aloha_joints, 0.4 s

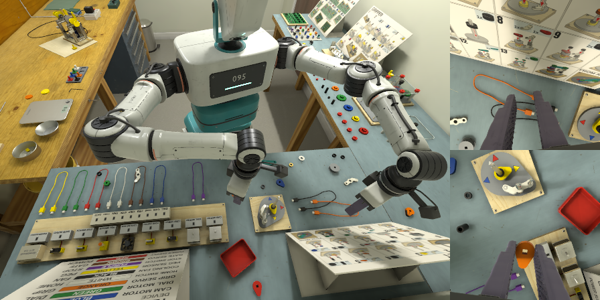R joints 105 33 -97 101 -78 89 25, 448 -125 178, 0 -1 -100, 67 -74 1, 28. L joints 103 16 -108 44 109 -89 31, 625 191 169, 0 1 -100, 8 -100 -1, 26. Torso joints 365. Base. Camera 663 -285 782, -53 25 -81, 40 92 2
[1.789, 0.273, -1.886, 0.774, 1.895, -1.551, 0.547, 0.21, 1.835, 0.570, -1.692, 1.758, -1.353, 1.560, 0.434, 0.22, 0.365, 0.000, 0.000, 0.000]

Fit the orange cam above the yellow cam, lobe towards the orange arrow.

[1.789, 0.274, -1.886, 0.774, 1.895, -1.551, 0.547, 0.21, 1.766, 0.227, -1.655, 1.433, -1.383, 1.560, 0.046, 0.01, 0.365, 0.000, 0.000, 0.000]
